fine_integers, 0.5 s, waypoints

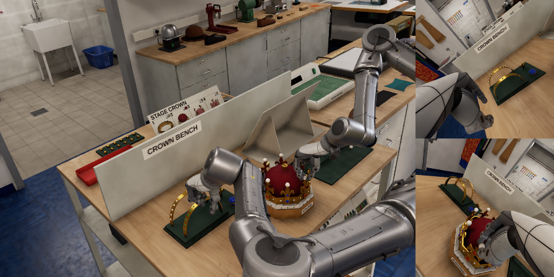R 498 35 1020, 4 3 -100, 97 25 5, 5, tips 17 39 134, 26 60 136, 7 59 135, -11 47 60. L 568 425 1101, 0 0 -100, -100 0 0, 16, tips 15 -28 134, 17 -73 135, 7 -47 80, -11 -44 71. Base. Camera -81 898 1797, 68 -53 -50, -66 -74 -11
49827,3517,101993,19175,24662,773,481,1659,3854,13391,2637,6016,13555,709,5893,13487,-1078,4698,6013,56834,42503,110064,-22251,22173,38,1606,1487,-2784,13367,1655,-7315,13499,689,-4704,8043,-1087,-4363,7139,0,0,0

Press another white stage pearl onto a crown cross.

49693,3471,101732,19176,24663,777,0,1557,5238,12889,2362,4900,13081,708,5689,13385,-1076,4632,6025,56825,42503,110065,-22250,22171,47,1599,1497,-2752,13374,1640,-7328,13500,701,-4721,7968,-1086,-4361,7072,4,-3,0
